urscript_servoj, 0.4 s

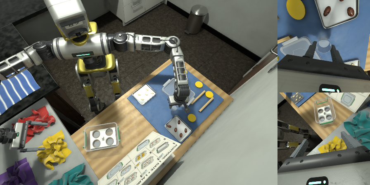R joints 102 54 -102 75 -39 77 -77, 511 -226 199, -1 71 -71, 100 2 0, 110. L joints 87 80 -93 86 -90 84 6, 407 504 69, 0 0 -100, 1 -100 0, 47. Torso joints 396. Base. Camera 725 230 960, -45 6 -89, 15 99 -1
servoj([1.7806, 0.9495, -1.7786, 1.3098, -0.6853, 1.3387, -1.3372]) # right
rq_move(0) # right
servoj([1.5205, 1.4031, -1.6169, 1.5024, -1.5756, 1.4721, 0.1105]) # left
rq_move(146) # left
set_torso([0.396])
set_base([0.000, 0.000, 0.0000])

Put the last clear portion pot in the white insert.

servoj([1.7947, 0.9472, -1.7930, 1.3084, -0.6761, 1.3391, -1.3383]) # right
servoj([1.7262, 1.3547, -1.6872, 1.6202, -1.5388, 1.6034, 0.2758]) # left
rq_move(151) # left
set_torso([0.394])
set_base([0.000, 0.000, 0.0005])
